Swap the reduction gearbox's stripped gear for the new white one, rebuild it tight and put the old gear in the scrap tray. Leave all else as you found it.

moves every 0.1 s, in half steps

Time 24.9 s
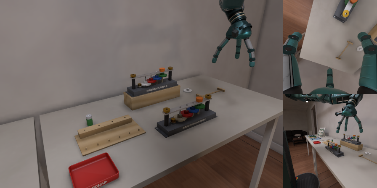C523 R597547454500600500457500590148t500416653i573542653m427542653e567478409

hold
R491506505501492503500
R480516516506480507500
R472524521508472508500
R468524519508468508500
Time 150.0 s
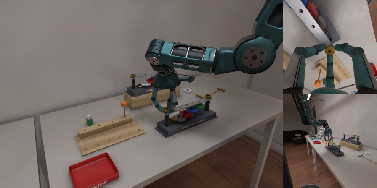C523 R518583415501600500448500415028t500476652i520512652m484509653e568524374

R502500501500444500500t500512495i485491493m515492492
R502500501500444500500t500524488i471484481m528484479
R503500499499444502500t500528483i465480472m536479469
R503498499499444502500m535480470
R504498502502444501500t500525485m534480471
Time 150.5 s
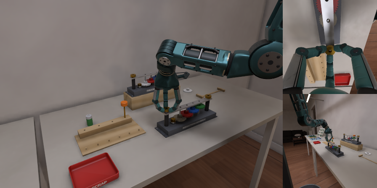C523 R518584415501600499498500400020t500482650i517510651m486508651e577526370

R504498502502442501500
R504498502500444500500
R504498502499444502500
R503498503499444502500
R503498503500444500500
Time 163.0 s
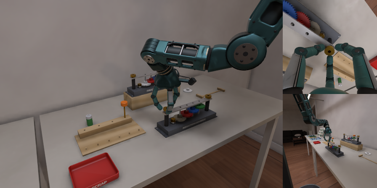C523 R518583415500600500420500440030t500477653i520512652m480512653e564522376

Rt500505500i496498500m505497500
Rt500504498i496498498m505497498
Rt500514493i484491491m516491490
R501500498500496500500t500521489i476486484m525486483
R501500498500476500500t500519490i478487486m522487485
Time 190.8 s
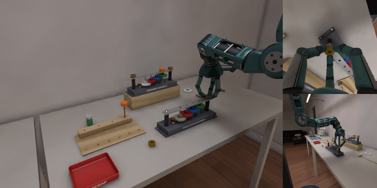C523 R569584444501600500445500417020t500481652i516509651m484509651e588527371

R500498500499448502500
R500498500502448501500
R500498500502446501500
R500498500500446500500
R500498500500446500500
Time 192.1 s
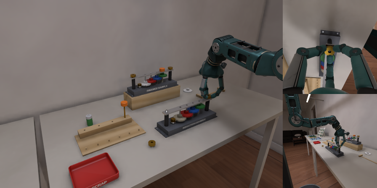C523 R570584444501600500511500401020t500481652i516509651m484509651e592528364

Rt500499500i501501500m499501500
Rt500498500i501501500m499501500
Rt500498500i501501500m499501500
R500500500t500497499i501501499m498501499
Rt500498500
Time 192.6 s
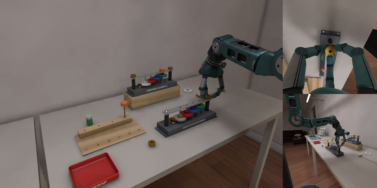C523 R569584444501600500511500401028t500478652i519511652m481511651e592528364

hold
hold
R501500498500506500500
R501500498500536500500
R499502497500568500500t500499500i501501501m499500501
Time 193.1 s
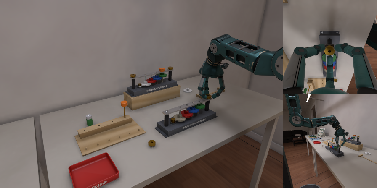C523 R570584444500600500492500400030t500476652i520511651m480511651e592528364

R497500501500584500500i502501501m498501501
R499500502500586500500t500498500i502501501m498501501
R499500502500586500500
R499500502500586500500i501501501
R499500502500588500500
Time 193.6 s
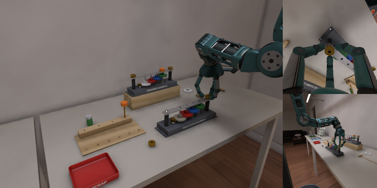C523 R570584444500600500428500431034t500474652i521512652m478512652e587527373

R497500501500586500500t500500501m499500501
R498500499500586500500
R500500500498580499500
R502498501498550499500
hold
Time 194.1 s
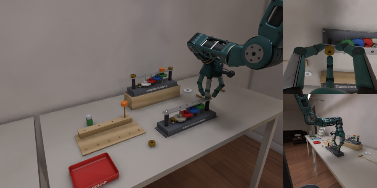C523 R569584444500600500400500495035t500474653i522513653m477513653e582525384

R500500500
Rt500504500i497498500m503498500
Rt500506500i495497500m505497500
R500500500500500500500t500506500
Rt500504500i496497500m505497500
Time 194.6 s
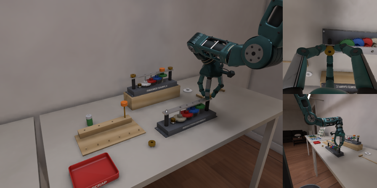C523 R569584444500600500400500495025t500479653i518510653m481511653e582525384

Rt500509496i490494495m510494495
Rt500515492i483490489m518489489
R498500499500496500500i484491490
R498498499500478500500
R500498500500458500500t500516492i483490490m518489489
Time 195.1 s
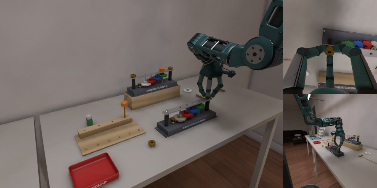C523 R569584444500600500401500483021t500481652i516509651m484509652e582525383

R500498500500448500500t500518491i481489488m520488487
R500498500500446500500i480488488m521488487
R500498500500446500500t500519490i480488487
R500498500502446501500
R500498500502446501500
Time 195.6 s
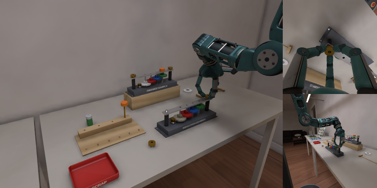C523 R569584444501600500422500437021t500481652i515509651m484509652e586527375

R500496500500446500500i480488487
R499498502500446500500
R499498502501446503500
R500498500501448503500i480487487m521487486
R499498502500448500500i480487487m521487486
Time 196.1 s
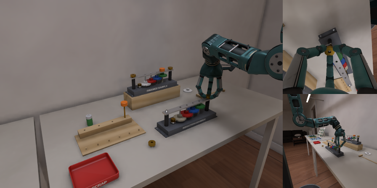C523 R570584444500600500462500408021t500481652i515509651m484509651e590528368

R499498502500446500500i480487487m521487486
R499498502502446501500t500519490i479487487m521487486
R500498500502446501500i479487487m521487486
R497496501500450500500t500522488i476485484m525485483
R499498502500470500500t500521489i477486485m523485485
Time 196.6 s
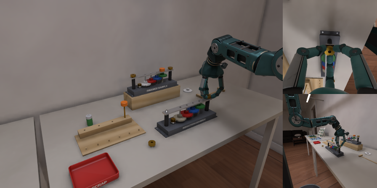C523 R570584444501600500508500400020t500481652i516509651m484509651e592528364

Ri478486485m523486485
Rt500523487i475484482m526484482
R497498501500500500500t500525485i472483479m529482479
Rt500521489i477486485m523485485
Rt500507497i492495496m508495496
Rt500499500i501500500m499500500
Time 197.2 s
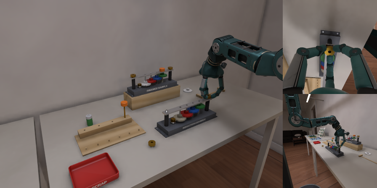C523 R570584444500600500511500401021t500481652i516509651m484509652e592528364

Rt500499500m499501500
Rt500498500i501501500m499501500
Rt500498500i501500500m498501500
Rt500496500i502501499m497502500
Rt500497500m498501500
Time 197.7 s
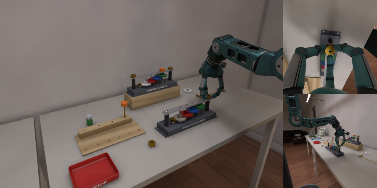C523 R569584444500600501510501401029t500477652i520511652m481511652e592528364

hold
hold
R501500498500506500500i501501501m499501500
R501500498500536500500t500499500
R501500498497568501500m498501500
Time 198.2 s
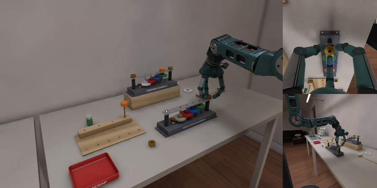C523 R569584444500600500492500400033t500475652i521512652m479512652e592528364

R500500500500582500500i501501500
R499500502500586500500
R499500502500588500500
R499500502500586500500
R497500501500586500500
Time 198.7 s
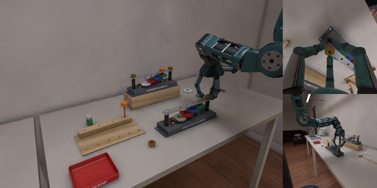C523 R570584444500600500423500436035t500475652i522513652m478513652e588527373

R497500501498586499500
R499500502498586499500
R500500500498580499500
R500498500500550500500
R500498500500518500500
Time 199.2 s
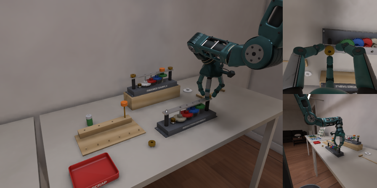C523 R569584444500600500400500494035t500475652i522513652m478513652e582525384

hold
R500500500t500502500i499499500m502499500
Rt500504500i497498500m503498500
Rt500504500
Rt500504500i497498500m504498500
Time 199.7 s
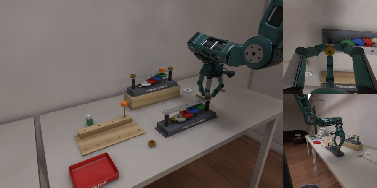C523 R569584444500600500400500494028t500478652i520511652m480511652e582525384

Rt500504500i497498500m504498500
Rt500499500i497498500
R500500500500496500500t500506498i493496497m507496497
R500500500500478500500t500520490i477487486m524486485
R500500500500458500500t500528483i469482476m533481475
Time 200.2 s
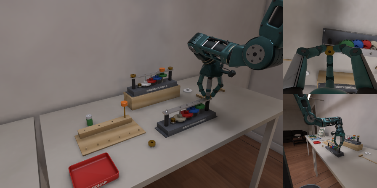C523 R569584444500600500401500483021t500481652i516509651m484509651e582525383

R500500500500448500500t500525485i472484479m530483478
R501498498500446500500t500523487i474485482m527485481
R500498500500446500500i475485483m526485482
R500498500500446500500t500524486i474484481m527484480
R500498500502446501500t500523487i474485482m526484481
